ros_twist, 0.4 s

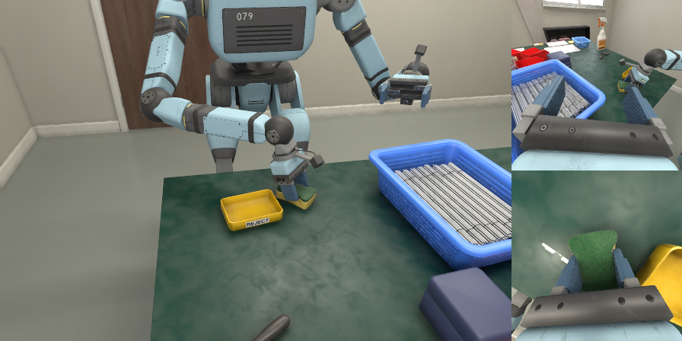R 673 -9 25, 26 27 -93, 72 -69 0, 49. L 582 295 234, 77 -63 -7, -64 -76 -13, 94. Camera 1394 -244 604, -81 14 -57, 16 99 1

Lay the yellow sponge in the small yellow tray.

right_twist: {linear: {x: -0.009, y: 0.064, z: -0.001}, angular: {x: 0.00, y: 0.00, z: 0.00}}
right_gripper: {position: 0.047}
left_twist: {linear: {x: 0.000, y: 0.000, z: 0.000}, angular: {x: 0.00, y: 0.00, z: 0.00}}
left_gripper: {position: 0.094}
